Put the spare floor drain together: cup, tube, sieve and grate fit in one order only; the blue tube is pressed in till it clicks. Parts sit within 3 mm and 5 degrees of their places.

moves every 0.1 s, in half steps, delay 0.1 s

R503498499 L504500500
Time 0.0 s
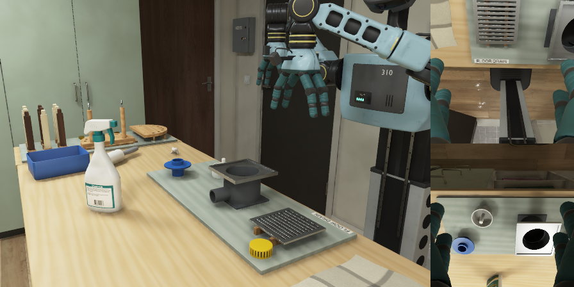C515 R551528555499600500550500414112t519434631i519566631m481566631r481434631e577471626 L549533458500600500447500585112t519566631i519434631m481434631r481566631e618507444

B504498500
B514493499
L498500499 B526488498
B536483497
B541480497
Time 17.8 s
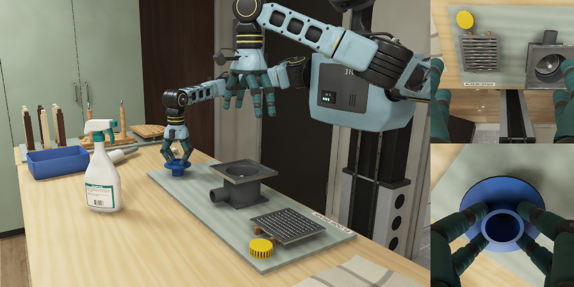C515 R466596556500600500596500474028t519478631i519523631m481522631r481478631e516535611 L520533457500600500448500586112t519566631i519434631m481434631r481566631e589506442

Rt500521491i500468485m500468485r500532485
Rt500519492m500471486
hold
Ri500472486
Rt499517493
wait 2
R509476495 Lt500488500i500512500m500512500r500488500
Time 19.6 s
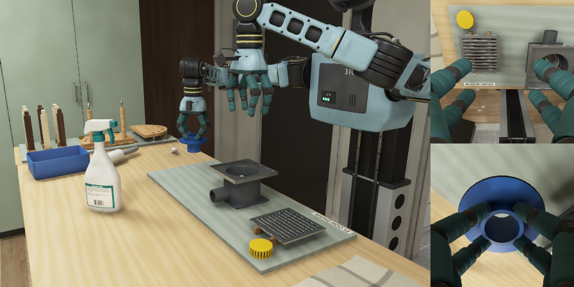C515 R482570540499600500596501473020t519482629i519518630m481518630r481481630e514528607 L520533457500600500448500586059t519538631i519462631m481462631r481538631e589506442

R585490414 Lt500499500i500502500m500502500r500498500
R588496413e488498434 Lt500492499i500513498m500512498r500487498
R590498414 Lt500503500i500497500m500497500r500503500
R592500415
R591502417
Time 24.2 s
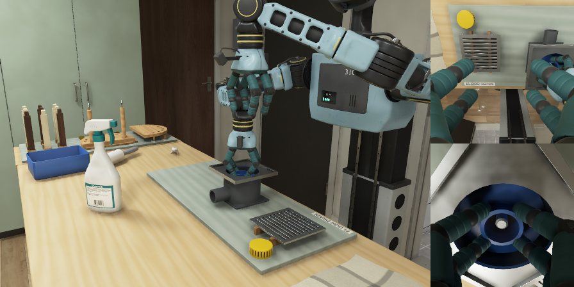C515 R520590503500600498596500474020t519482630i519518630m481518630r481481630e513538578 L520533456500600500448500586055t519536631i519465631m481465631r481535631e589507442

R502510501i502472486m502473486r502529485
Ri502472486m502473486r502529485
Ri502472486m502473486r502529485
Ri502472486m502473486r502529485 L501500503
Ri502472486m502473486r502529485
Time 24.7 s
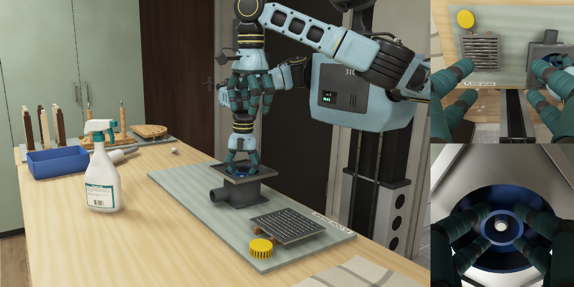C515 R520591502499600498596500474020t519482630i519518630m481518630r481482630e513539578 L520533456500600500448500586055t519536631i519465631m481465631r481535631e589507442

Ri502472486m502473486r502529485
Ri502472486m502473486r502529485
R500500506i502472486m502473486r502529485
R500498506i502472486m502473486r502529485
R500496506i502472486m502473486r502529485
Ri502472486m502473486r502529485
Ri502472486m502473486r502529485
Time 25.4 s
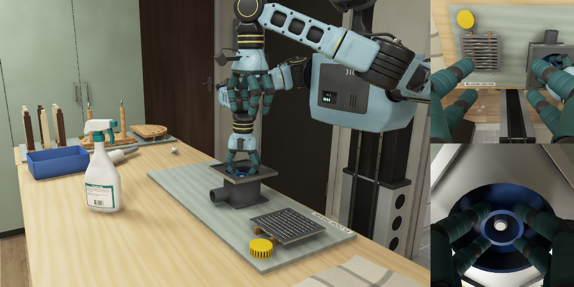C515 R520591502500600498596500474020t519482630i519518630m481518630r481482630e513539578 L520533456500600500448500586055t519536631i519465631m481465631r481535631e589507442

Rt498515494i502472486m502473486r502529485
Ri502472486m502473486r502528485
Ri502472486m502473486r502528485
Ri502472486m502472486r502529485
Ri502472486m502472486r502529485
R500498506t499508497i501485494m501485494r501515494
R500500506t501500500i500499500m500500499r500499500
Rt500498500i500502500m500502500r500498500
R502502505t500496500i500503500m500503500r500496500
R502502505t499493500i500505500m500505500r500494500
Rt499492501i500506501m500506501r500493501
R500488504t499492501i500507501m500506501r500494501
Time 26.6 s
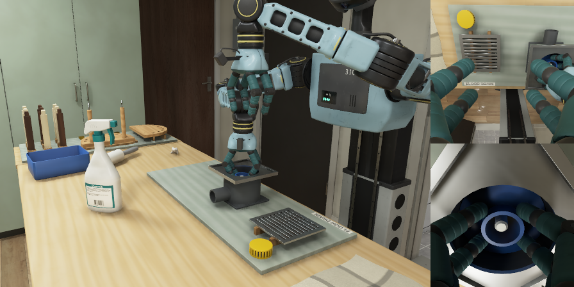C515 R520591503500600498596500474027t519478630i519522630m481523630r481477630e513539578 L520533456500600500448500586055t519536631i519465631m481465631r481535631e589507441

R498464504t499493502i500507501m500503501r500497501
R496438509t500493501i500506500
R496414520t500497501i500501500
R489416541t500502500i500499500r500501500
R479436567i500498500
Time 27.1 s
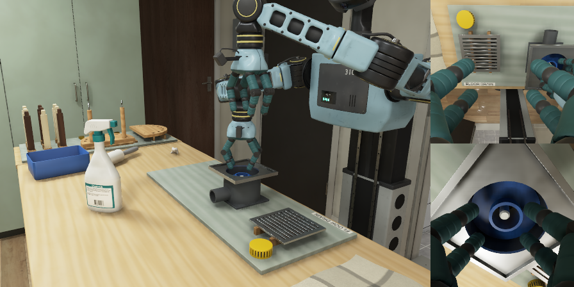C515 R519581505499600498596500473043t518469631i519529631m481528631r481472631e512535580 L520533457500600500448500586055t519536631i519465631m481465631r481535631e589507442

R465458589
R458470602
R456474605
R455474607
R455474607
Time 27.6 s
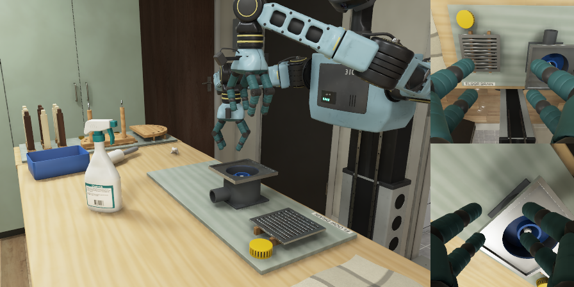C515 R511572523499600497596500474039t518472631i519528631m481528631r481473631e512531596 L520533457500600500448500586055t519536631i519465631m481465631r481535631e589507442

R455474607
R455472607
R457472608
R462474597
R469480580
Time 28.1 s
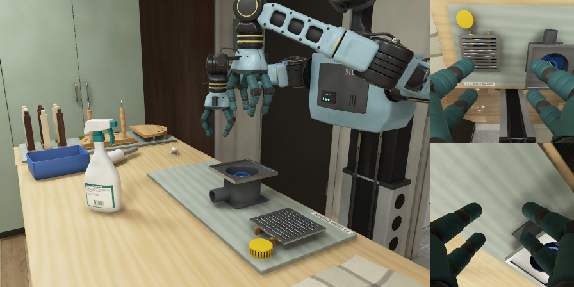C515 R501567546500600497596499474039t518472631i519528631m481528631r481473631e517527617 L520533457500600500448500586055t519536631i519465631m481465631r481535631e589507442

R480486554
R490492528
hold
hold
hold
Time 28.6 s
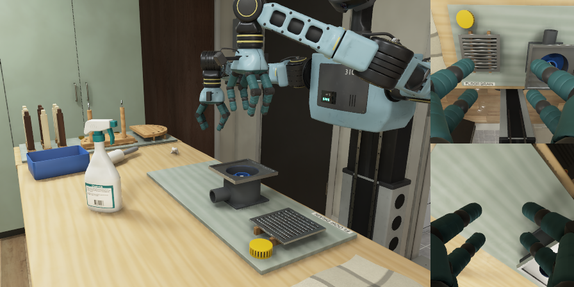C515 R497565555500600498596500474039t518472631i519528631m481528631r481473631e522525625 L520533457500600500448500586055t519536631i519465631m481465631r481535631e589507442

hold
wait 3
R505498498
hold
hold
hold
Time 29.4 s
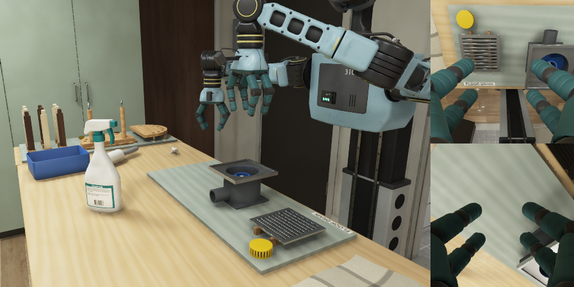C515 R498564555500600498596500474039t518472631i519528631m481528631r481473631e521525625 L520533457500600500448500586055t519536631i519465631m481465631r481535631e589507442

L503502497
L497532481502496501500
L487604443504488502500e513542475
L491702392503478503500e534578449
L513782354501474503500e557602435
L547802351497476501500e572610437
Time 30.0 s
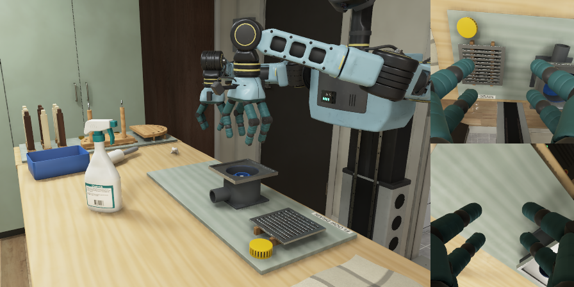C515 R498564555500600498596500474039t518472631i519528631m481528631r481473631e521525625 L518554446499600501442499581055t519536631i519465631m481465631r481535631e591513438

L561746385498482499500e560584455
L551648435e539552475
L529564473497496501500
hold
hold
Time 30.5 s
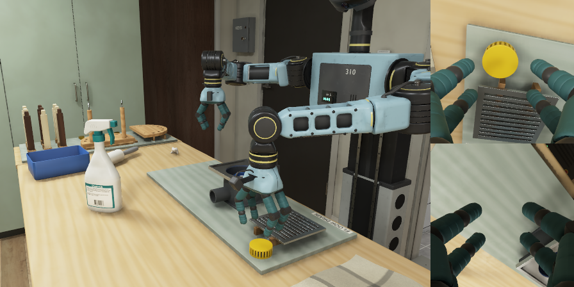C515 R498564554500600498596500474039t518472631i519528631m481528631r481473631e522525625 L526592428500600501434499575055t519536631i519465631m481465631r481535631e601528429

hold
hold
hold
hold
hold
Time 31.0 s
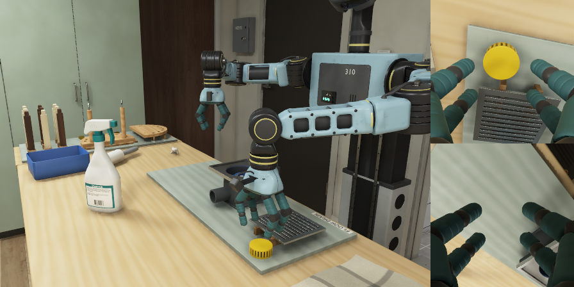C515 R498564555500600498596500474039t518472631i519528631m481528631r481473631e521525625 L526593428500600500434500575055t519536631i519465631m481465631r481535631e602528429

L504498500
hold
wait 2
L503520499
L503540497
L504554500
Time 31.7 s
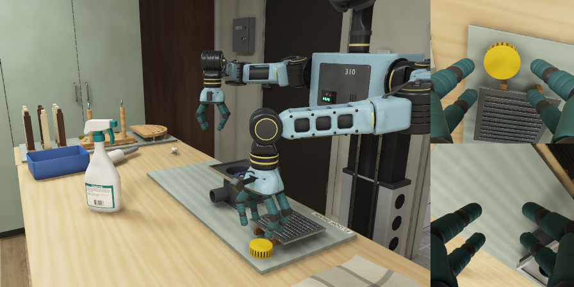C515 R498564555500600498596500474039t518472631i519528631m481528631r481473631e521525625 L526594427500600500434500575055t519536631i519465631m481465631r481535631e602529429

L504554502
L501546503
L502534501
L502520501
hold
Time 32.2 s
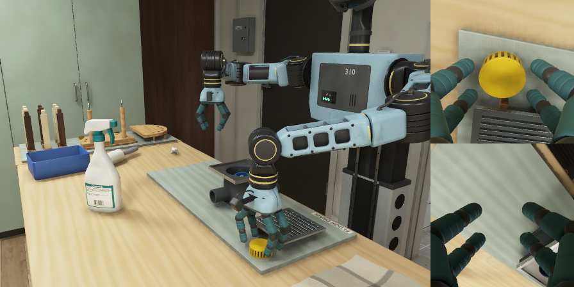C515 R498564555500600498596500474039t518472631i519528631m481528631r481473631e521525625 L526604427500600500434500575055t519536631i519465631m481465631r481535631e601533430

hold
hold
Lt500494500i500506500m500506500r500494500
Lt500499500i500502500m500502500r500498500
Lt500494500i500509499m500509499r500491499
Lt500495500i500505500m500505500r500495500
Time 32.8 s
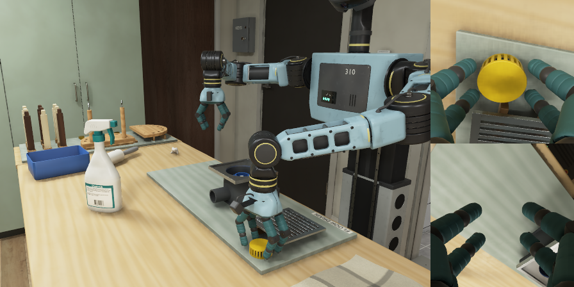C515 R498564555500600498596500474039t518472631i519528631m481528631r481473631e521525625 L526605427500600500434500575049t519533631i519467631m481467631r481533631e601534431

Li500505500m500505500r500495500
Lt500495500i500504500m500504500r500496500
Lt500499500i500502500m500502500r500498500
Lt500495499i500509498m500509498r500491498
Lt500490497i500517495m500516495r500484495
Lt500488496i500519494m500519494r500480494
Lt500489497
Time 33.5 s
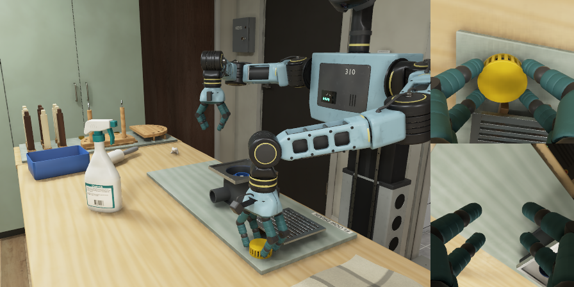C515 R498564555500600498596500474039t518472631i519528631m481528631r481473631e521525625 L526605427500600500434500575036t519527631i519474631m481474631r481526631e601534431

hold
Lr500482495
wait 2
L502478501
L499454502
L500422504
L502402510
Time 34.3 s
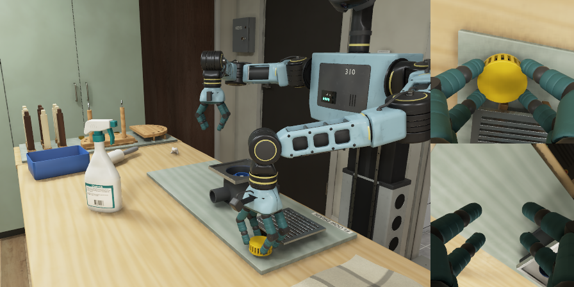C515 R498564555500600498596500474039t518472631i519528631m481528631r481473631e521525625 L526602427500600500434500575034t519525630i519475630m481475630r481525630e601532430

L504390517
L506392526
L505408550
L501432576
L497460601
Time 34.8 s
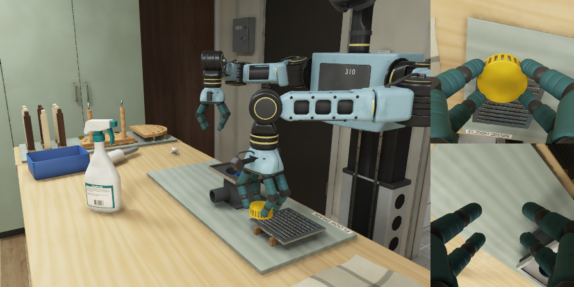C515 R498564555500600498596500474039t518472631i519528631m481528631r481473631e521525625 L526582432499600499434500575034t519525630i519475630m481475630r481525630e602524428

L493480616
L492494622
L493500621
L496500620
L499500617
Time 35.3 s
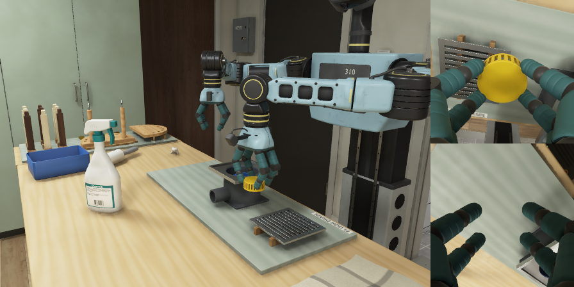C515 R498564555500600498596500474039t518472631i519528631m481528631r481473631e521525625 L524577455500600499434500575034t519525630i519475630m481475630r481525630e597522432

L500500619
L499500621
L496500620
L493500616
L494506614
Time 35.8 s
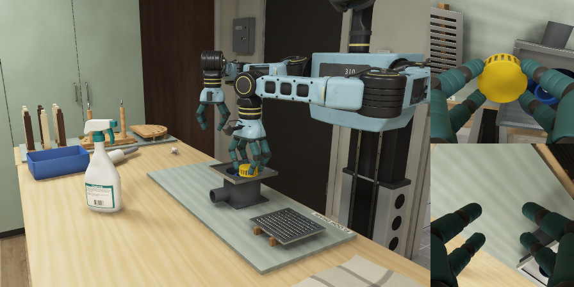C515 R498564555500600498596500474039t518472631i519528631m481528631r481473631e521525625 L523577481500600499434501575034t519525630i519475630m481475630r481525630e587523441

L495516606
L497528579
L498536547
L500530520
hold
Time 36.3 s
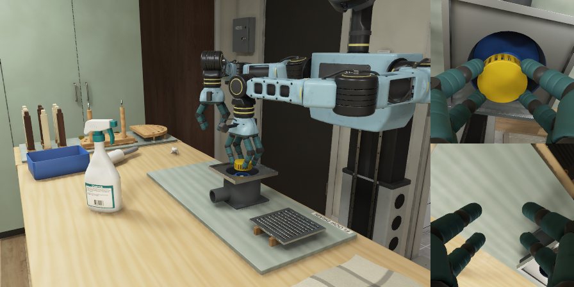C515 R498564555500600498596500474039t518472631i519528631m481528631r481473631e521525625 L521580500500600499434501575034t519525630i519475630m481475630r481525630e580525452

L504504500
hold
hold
hold
L501506498
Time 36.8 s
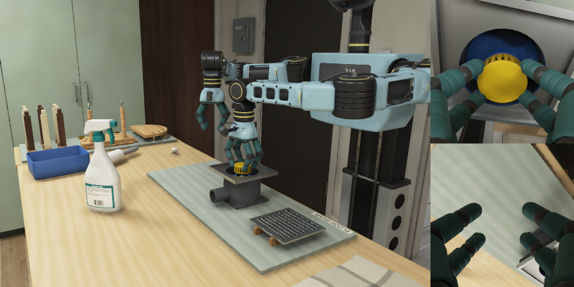C515 R498564555500600498596500474039t518472631i519528631m481528631r481473631e521525625 L521583501500600500434500575034t519525630i519475630m481475630r481525630e579526452

L500516496499500502500
L500522496
L502524496
L503526499
L504526500
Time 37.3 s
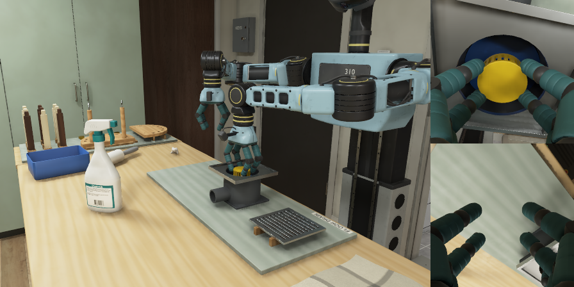C515 R498564555500600498596500474039t518472631i519528631m481528631r481473631e521525625 L520587501499600499434500575034t519525630i519475630m481475630r481525630e579527452

hold
L503512499t499490498i501518495m501516496r501482495
Li501518495m501516496r501482495
L503500499i501518494m501516495r501482494
Li501518495m501517495r501482494
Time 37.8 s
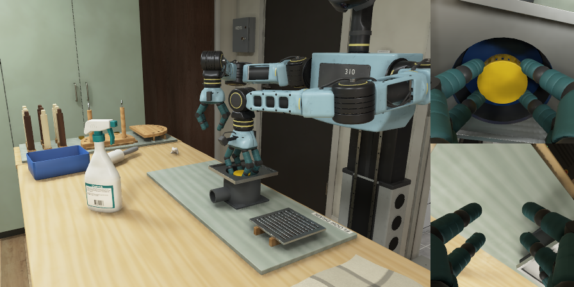C515 R498564555500600498596500474039t518472631i519528631m481528631r481473631e521525625 L520590501499600499434500575034t519525630i519475630m481476630r481525631e580529453

Li501518495m501517495r501482494
Lt500495499i501509498m501509498r501491498
L502498501t500501500i500500499m500500499r500500501
L502496501t500502500i500498500m500498500r500502500
Lt500504500i500496500m500496500r500504500
Lt500506500i500495500m500494500r500506499
Lt499506501i500494501m500493501r500507500
L504486500t499503501i500496501m500495501r500504500
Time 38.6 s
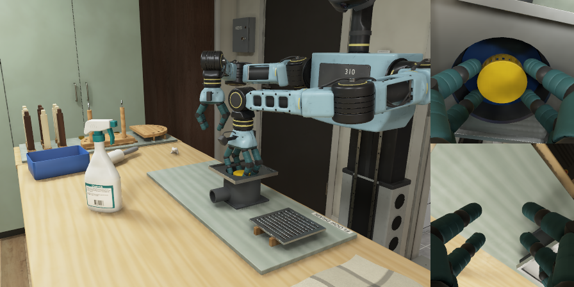C515 R498564555500600498596500474039t518472631i519528631m481528631r481473631e521525625 L520590501499600499434500575043t519530630i519471630m481471630r481529631e579528453

L504464502m500498500
L504444495500496500500t500501500
L508432486500486500500
L514442471500474500500
L520464458500464500500
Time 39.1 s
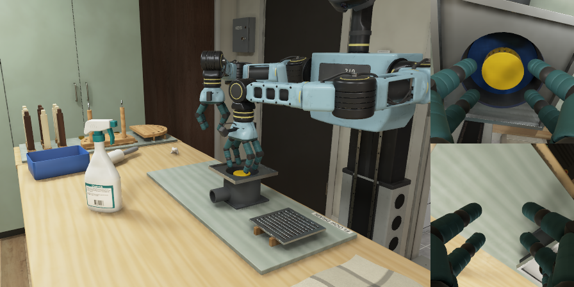C515 R498564555500600498596500474039t518472631i519528631m481528631r481473631e521525625 L520582500499600499432500573050t519533631i519467631m481467631r481533631e580525452

L524484452501458498500
L525494450501454498500
L525496450500454500500
L527500451500454500500
L528500449500454500500
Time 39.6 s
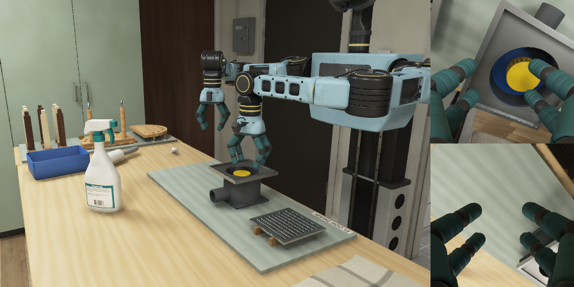C515 R498564555500600498596500474039t518472631i519528631m481528631r481473631e521525625 L524577491499600499413500550050t519533631i519467631m481467631r481533631e585523444

L528502449501452498500
L529502447501452498500
L529504447501452498500
L530508443500454500500
L532512440500454500500
